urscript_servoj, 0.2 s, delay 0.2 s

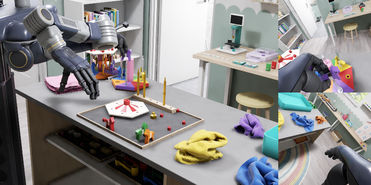R joints 3 106 62 109 -76 -112 -86, 298 -469 386, 1 0 -100, 94 -34 2, 96, tips 15 -12 123, 21 106 124, 4 106 125, -13 107 122, -28 104 102. L joints 99 68 -73 98 39 -81 70, 373 599 217, 27 -5 -96, -24 -97 -2, 11, tips 15 -33 124, 24 -59 125, 7 -59 125, -10 -42 56, -22 -42 51. Torso joints 577. Base. Camera 502 -1612 816, -2 94 -35, 100 3 2
servoj([0.0577, 1.8492, 1.0787, 1.9002, -1.3301, -1.9552, -1.5049]) # right
rq_move(0) # right
set_thumb([0.015, -0.012, 0.123]) # right
set_index([0.021, 0.106, 0.124]) # right
set_middle([0.004, 0.106, 0.125]) # right
set_ring([-0.013, 0.107, 0.122]) # right
set_little([-0.028, 0.104, 0.102]) # right
servoj([1.7299, 1.1806, -1.2688, 1.7051, 0.6842, -1.4152, 1.2184]) # left
rq_move(226) # left
set_thumb([0.015, -0.033, 0.124]) # left
set_index([0.024, -0.059, 0.125]) # left
set_middle([0.007, -0.059, 0.125]) # left
set_ring([-0.010, -0.042, 0.056]) # left
set_little([-0.022, -0.042, 0.051]) # left
set_torso([0.577])
set_base([0.000, 0.000, 0.0000])

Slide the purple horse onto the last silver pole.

servoj([1.7635, 1.0708, -1.3522, 1.6848, 0.5781, -1.3193, 1.2183]) # left
rq_move(255) # left
set_thumb([0.017, -0.048, 0.119]) # left
set_index([0.023, -0.050, 0.122]) # left
set_middle([0.006, -0.052, 0.122]) # left
set_ring([-0.010, -0.042, 0.057]) # left
set_little([-0.021, -0.042, 0.051]) # left
